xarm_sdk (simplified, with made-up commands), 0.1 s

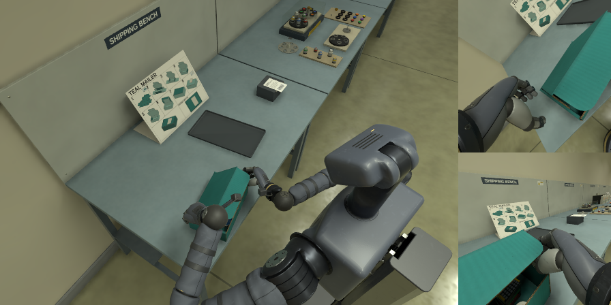R 492 -34 116, 72 37 -58, 64 -67 37, 0, tips 18 43 123, 21 62 126, 4 52 124, -12 52 121, -27 54 109. L 422 223 170, -3 0 -100, -100 1 3, 49, tips 15 -14 125, 20 -78 125, 4 -78 125, -13 -79 122, -27 -80 110. Base. Camera -2 478 1152, 47 -43 -77, -68 -74 -1
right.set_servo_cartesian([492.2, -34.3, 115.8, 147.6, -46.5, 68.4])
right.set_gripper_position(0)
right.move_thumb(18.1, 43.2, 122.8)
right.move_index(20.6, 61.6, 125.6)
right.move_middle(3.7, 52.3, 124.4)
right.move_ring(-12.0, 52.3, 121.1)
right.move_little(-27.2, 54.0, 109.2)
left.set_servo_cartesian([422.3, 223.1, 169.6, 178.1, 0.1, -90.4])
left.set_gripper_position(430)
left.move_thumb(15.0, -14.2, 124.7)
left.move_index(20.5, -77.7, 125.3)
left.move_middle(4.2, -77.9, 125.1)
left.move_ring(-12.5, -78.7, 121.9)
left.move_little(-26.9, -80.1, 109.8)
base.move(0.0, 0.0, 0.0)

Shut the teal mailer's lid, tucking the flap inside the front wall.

right.set_servo_cartesian([492.1, -33.4, 115.5, 147.6, -46.4, 68.4])
right.move_thumb(17.1, 44.8, 122.7)
right.move_index(20.6, 58.9, 125.5)
right.move_middle(3.9, 50.7, 123.7)
right.move_ring(-12.0, 52.2, 121.1)
right.move_little(-27.2, 53.9, 109.2)
left.set_servo_cartesian([434.2, 247.7, 136.4, 178.3, 0.0, -90.4])
left.set_gripper_position(257)
left.move_thumb(15.0, -24.2, 124.7)
left.move_index(21.5, -65.7, 125.3)
left.move_middle(4.2, -65.9, 125.1)
left.move_ring(-12.5, -66.7, 121.9)
left.move_little(-27.9, -71.1, 108.8)
